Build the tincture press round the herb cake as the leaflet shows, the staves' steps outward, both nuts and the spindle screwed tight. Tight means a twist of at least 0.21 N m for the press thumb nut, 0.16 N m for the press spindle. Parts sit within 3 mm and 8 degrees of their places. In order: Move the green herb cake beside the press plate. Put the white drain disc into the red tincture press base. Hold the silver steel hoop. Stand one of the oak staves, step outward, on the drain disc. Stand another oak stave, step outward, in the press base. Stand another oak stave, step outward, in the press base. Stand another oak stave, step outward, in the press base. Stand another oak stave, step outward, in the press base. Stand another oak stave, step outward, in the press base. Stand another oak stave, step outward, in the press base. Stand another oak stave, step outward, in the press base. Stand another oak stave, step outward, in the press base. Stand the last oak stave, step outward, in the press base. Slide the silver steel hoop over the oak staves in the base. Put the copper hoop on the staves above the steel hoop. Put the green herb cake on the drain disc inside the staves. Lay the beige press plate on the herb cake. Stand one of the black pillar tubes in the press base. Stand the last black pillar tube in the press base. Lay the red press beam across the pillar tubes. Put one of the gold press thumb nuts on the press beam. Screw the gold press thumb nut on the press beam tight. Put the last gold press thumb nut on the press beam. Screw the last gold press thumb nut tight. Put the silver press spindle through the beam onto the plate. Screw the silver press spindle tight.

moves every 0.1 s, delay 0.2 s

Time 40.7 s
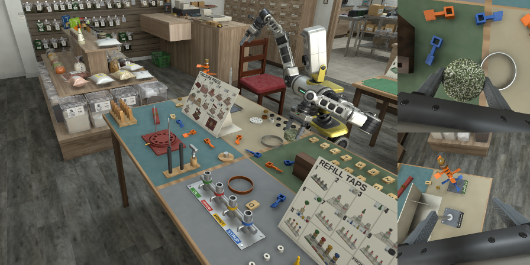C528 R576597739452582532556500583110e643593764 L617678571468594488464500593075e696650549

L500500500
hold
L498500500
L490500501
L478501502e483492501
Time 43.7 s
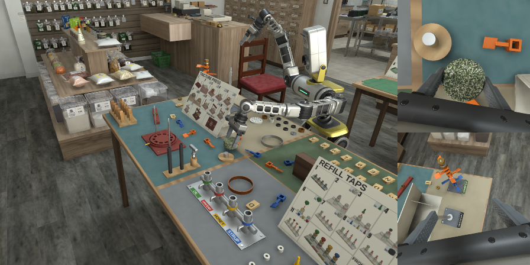C528 R576597739452582532556501583110e643593764 L542695578468594489469500595075e632649582

L500506500
hold
hold
L500500500500500500521
hold
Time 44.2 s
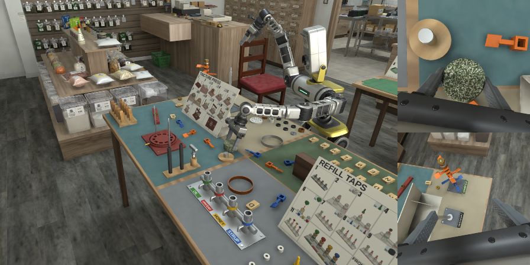C528 R576597739452582532556500583110e643593764 L542698578468594489468500595075e632650582

hold
hold
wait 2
L504489501
L509476502
L514461503
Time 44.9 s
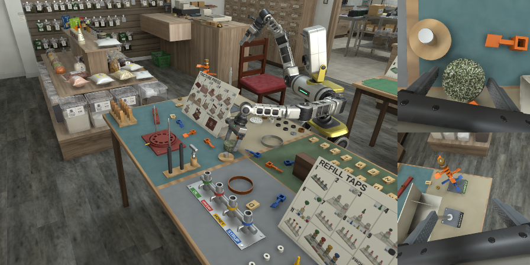C528 R576597739452582532556500583110e643593764 L542698578468594489468500595096e632650582

L518457506
L526466515501500498500
L535481523502500496500
L541489528502500494500
L543492530502500494500e518490486
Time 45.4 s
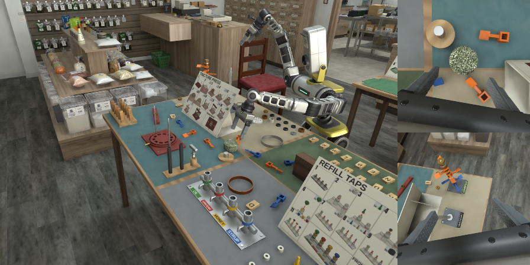C528 R576597739452582532556501583110e643593764 L552680583469594489469500595096e638642576

L545495531503500494500
L546498530503500493500
L544497531502500493500
L541496532502500493500
L540496534503500494500
